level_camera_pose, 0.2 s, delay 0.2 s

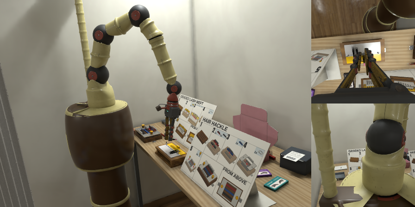R 31 536 1299, -16 98 -6, -35 0 93, 10. Base. Camera 662, -2 25 97, 100 9 0
R508634575484598494465500593010 B500500500

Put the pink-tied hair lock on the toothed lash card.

R506643571484598493465501594000
